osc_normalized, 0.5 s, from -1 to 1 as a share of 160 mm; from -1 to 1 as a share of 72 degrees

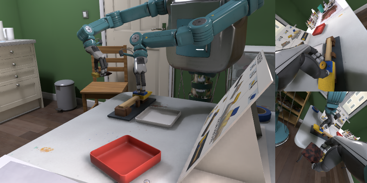R 504 -313 852, 0 0 -100, 17 98 0, 51, tips 16 13 125, 21 78 125, 4 78 125. L 495 -50 815, 0 0 -100, -64 -77 0, 41, tips 15 -19 125, 21 -75 125, 4 -75 125. Base. Camera 1188 586 1098, -70 -65 -30, -68 73 -2

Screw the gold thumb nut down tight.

[0.000, 0.000, 0.000, 0.000, 0.000, 0.000, 0.26, 0.000, 0.000, 0.000, 0.000, 0.000, 0.000, 0.000, 0.000, 0.000, 0.000, 0.000, 0.000, 0.000, 0.000, 0.000, 0.91, 0.020, -0.187, -0.066, -0.006, 0.131, -0.035, 0.007, 0.078, -0.021, 0.000, 0.000, 0.000]
